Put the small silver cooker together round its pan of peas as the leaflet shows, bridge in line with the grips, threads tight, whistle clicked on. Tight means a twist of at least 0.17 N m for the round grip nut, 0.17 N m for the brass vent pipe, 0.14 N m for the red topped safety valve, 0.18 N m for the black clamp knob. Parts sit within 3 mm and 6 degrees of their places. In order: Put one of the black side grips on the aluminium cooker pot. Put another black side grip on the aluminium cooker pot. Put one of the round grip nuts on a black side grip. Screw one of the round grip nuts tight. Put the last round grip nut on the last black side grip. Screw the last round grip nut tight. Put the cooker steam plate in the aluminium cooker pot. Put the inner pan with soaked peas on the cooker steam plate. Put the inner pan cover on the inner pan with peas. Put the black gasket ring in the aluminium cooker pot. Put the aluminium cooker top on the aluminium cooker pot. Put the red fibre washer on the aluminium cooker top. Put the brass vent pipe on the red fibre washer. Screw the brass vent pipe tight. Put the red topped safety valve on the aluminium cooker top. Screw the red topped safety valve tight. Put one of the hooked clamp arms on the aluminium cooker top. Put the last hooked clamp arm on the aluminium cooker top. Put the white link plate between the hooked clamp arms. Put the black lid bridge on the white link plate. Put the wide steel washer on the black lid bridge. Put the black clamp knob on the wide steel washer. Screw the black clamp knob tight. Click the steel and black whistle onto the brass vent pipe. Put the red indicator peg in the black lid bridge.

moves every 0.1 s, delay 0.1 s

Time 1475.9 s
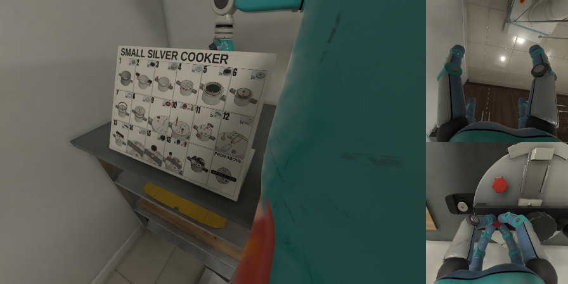C538 R505534390500600499462501592010t500488623i512500623m500512623r488500623e570477357 L410535194500600499587501550126t500573623i573500623m500427623r427500623e401465125 E440538

R501500499i490498495m501490495r510498495
Ri490498495m501490495r510498495
R500499500i490498495m501490495r510498495
Ri490498495m501490495r510498495
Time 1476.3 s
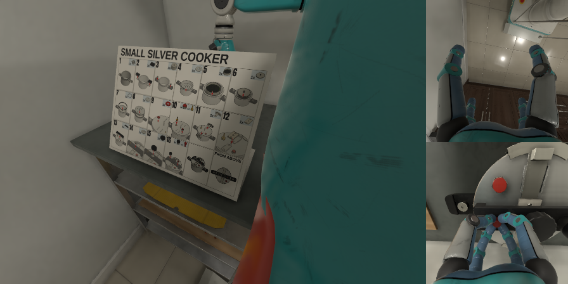C538 R505534390500600499462501592010t500488623i512500623m500512623r488500623e570478358 L410535195500600499587501550126t500573623i573500623m500427623r427500623e401465125 E440538

Ri490498495m501490495r510498495
Ri490498495m501490495r510498495
Ri490498495m501490495r510498495
Ri490498495m501490495r510498495
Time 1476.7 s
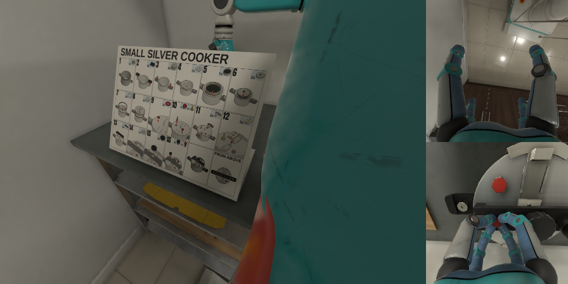C538 R505534390500600499462501592010t500488623i512500623m500512623r488500623e570478358 L410535195500600499587501550126t500573623i573500623m500427623r427500623e401465125 E440538

R501499499t500505498i493499497m501493497r507499497
Rt500501499i498500499m500498499r502500499
Rt500499500i501500500m500501500r499500500
Rt500498500i502500500m500502500r498500500
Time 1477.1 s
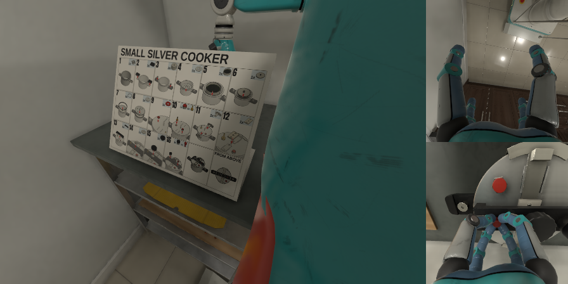C538 R505534390500600499462501592012t500487623i512500623m500512623r488500623e570478357 L410535194500600499587501550126t500573623i573500623m500427623r427500623e401465125 E440538

Rt500497500i503500500m500504500r496500500
Rt500495500i505500500m500506500r494500500
Rt500493500i510500500m500510500r490500500
Ri511500500m500510500r490500500
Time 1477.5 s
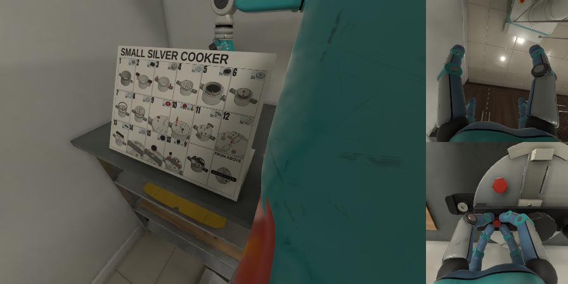C538 R505534390500600499462501592019t500483623i515500623m500516623r484500623e570478357 L410535195500600499587501550126t500573623i573500623m500427623r427500623e401465125 E440538

Ri510500500m500509500r491500500
Rm500507500r494500500
Rt500499500r496500500
Rt500501500i501500500m500501500r499500500
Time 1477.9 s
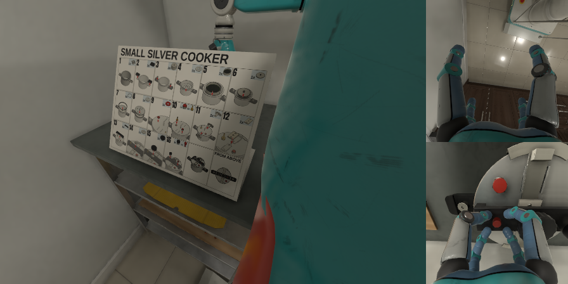C538 R505534390500600499462501592033t500479623i525500623m500525623r475500623e570478357 L410535195500600499587501550126t500573623i573500623m500427623r427500623e401465125 E440538

Rt500504498i493500498m500493498r507500498
Rt500507498i489500497m500488497r511500497
R500498501t500506498
Rr507500498
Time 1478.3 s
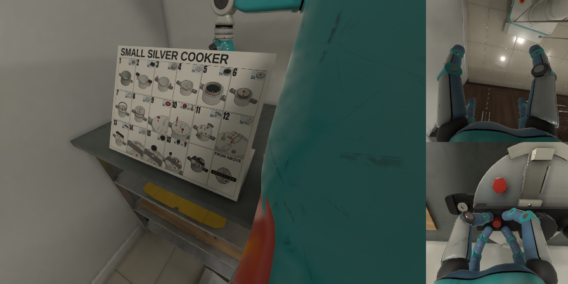C538 R505534390500600499462501592022t500484621i519500621m500519621r481500621e570478357 L410535194500600499587501550126t500573623i573500623m500427623r427500623e401465125 E440538

R500497499t500494502i504500503m500505503r496500503
R500497499i506500503r494500503
R500496500
R500495500
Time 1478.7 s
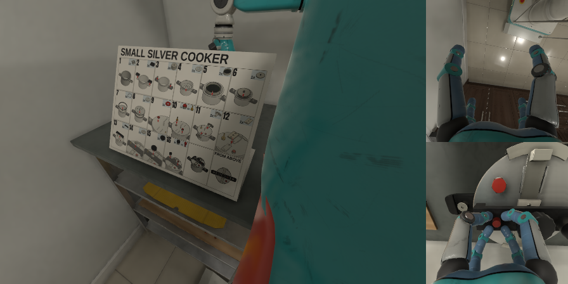C538 R505533390500600499462501592027t500480623i520500623m500520623r480500623e570478357 L410535194500600499587501550126t500573623i573500623m500427623r427500623e401465125 E440538

R501494500m500501500
R501492500
R501490499
R501488499
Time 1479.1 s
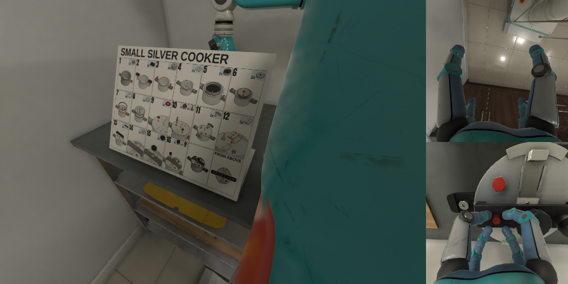C538 R505531390500600499462501592030t500479623i521500623m500522623r479500623e570477358 L410535194500600499587501550126t500573623i573500623m500427623r427500623e401465125 E440538

R501487500
R500486500
R500485501
R500485500
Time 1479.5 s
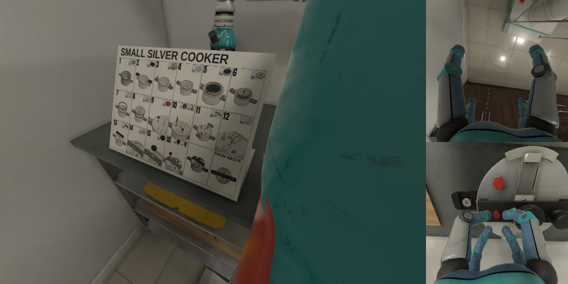C538 R505526390500600499462501592030t500479623i521500623m500522623r479500623e570474358 L410535194500600499587501550126t500573623i573500623m500427623r427500623e401465125 E440538

R500486500
R501488499
R501490499
hold
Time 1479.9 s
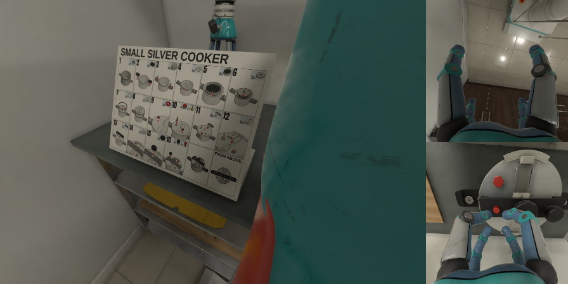C538 R505521390500600499462501592030t500479623i521500623m500522623r479500623e570471358 L410535194500600499587501550126t500573623i573500623m500427623r427500623e401465125 E440538

R501497500
hold
hold
hold
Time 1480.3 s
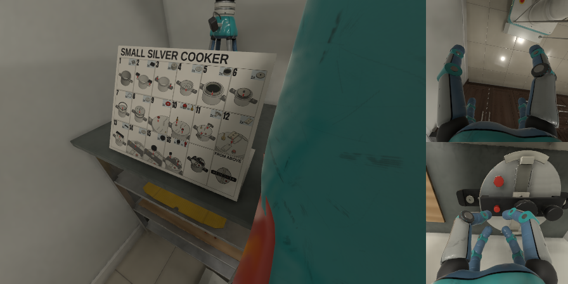C538 R505520390500600499462501592030t500479623i521500623m500522623r479500623e570471358 L410535194500600499587501550126t500573623i573500623m500427623r427500623e401465125 E440538

R507495497t500495500i505500500m500505500r495500500
R515492494t500486500i514500500m500513500r486500500
R524488492t500479500i521500500m500521500r479500500e523479489
R529485490t500474500i526500500m500526500r473500500e526489487
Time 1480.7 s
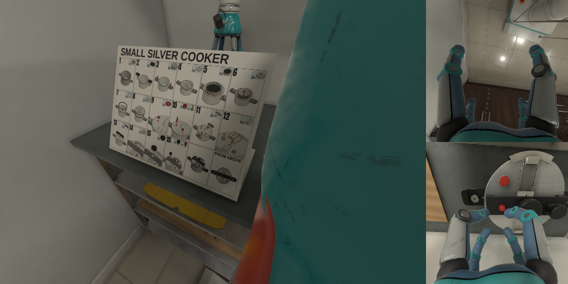C538 R510518388500600499462501592045t500470623i528500623m500528623r472500623e573468356 L410535194500600499587501550126t500573623i573500623m500427623r427500623e401465124 E440538

R533483488t500473500i528500500m500529500r472500500
R535482488500500500500t500472500i529500500m500529500r471500500
R535482488t500479500i525500499m500525499r475500499
R534483489i516500499r484500499e524513484
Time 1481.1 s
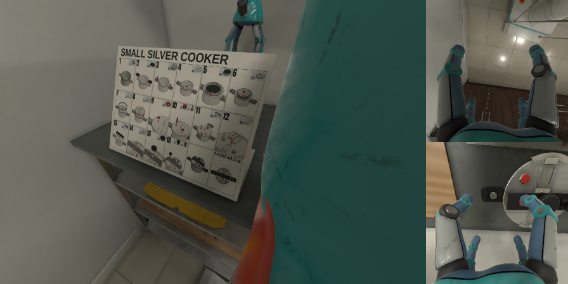C538 R523512384499600499462500592112t500437624i561500624m500562624r439500624e586467350 L410535194500600499587501550126t500573623i573500623m500427623r427500623e401465125 E440538

R528487492t500494499e520502486
R520490494e515496489
R511493496
hold
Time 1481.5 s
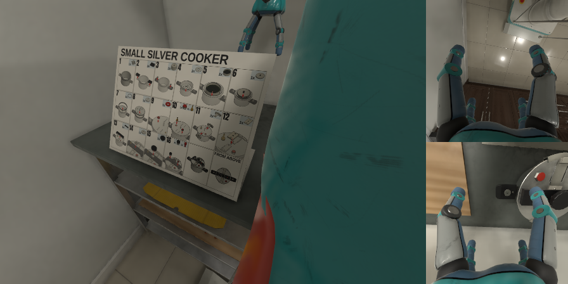C538 R534507380499600499462500592126t500427623i573500623m500573623r427500623e595470343 L410535194499600499587501550126t500573623i573500623m500427623r427500623e401465125 E440538

hold
R500499500
hold
hold
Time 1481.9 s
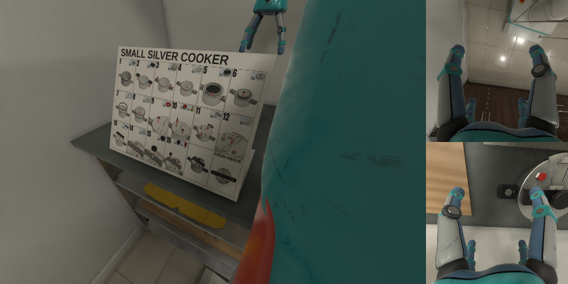C538 R534507380500600499462501592126t500427623i573500623m500573623r427500623e595470343 L410535194500600499587501550126t500573623i573500623m500427623r427500623e401465125 E440538

hold
hold
hold
hold
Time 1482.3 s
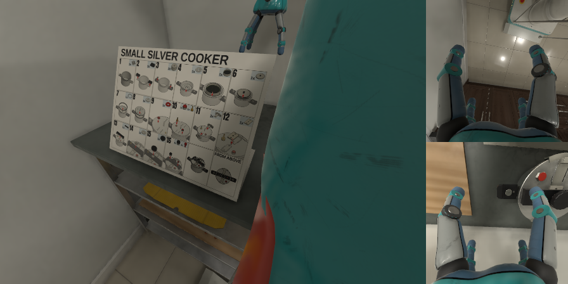C538 R534507380500600499462501592126t500427623i573500623m500573623r427500623e595470343 L410535194500600499587501550126t500573623i573500623m500427623r427500623e401465125 E440538

hold
hold
hold
hold
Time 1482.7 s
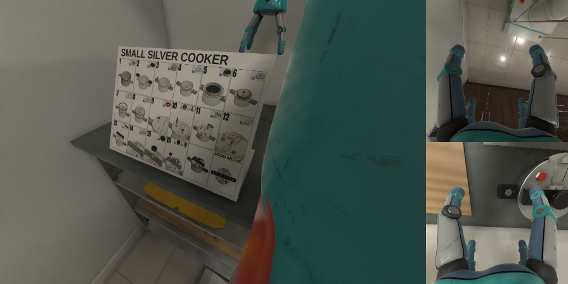C538 R534507380500600499462501592126t500427623i573500623m500573623r427500623e595470343 L410535195500600499587501550126t500573623i573500623m500427623r427500623e401465125 E440538

hold
hold
hold
hold
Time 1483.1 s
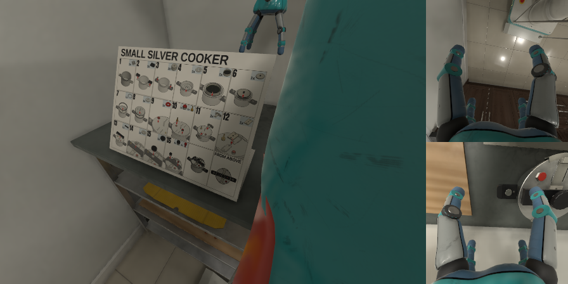C538 R534507380500600499462501592126t500427623i573500623m500573623r427500623e595470343 L410535195500600499587501550126t500573623i573500623m500427623r427500623e401465125 E440538

done
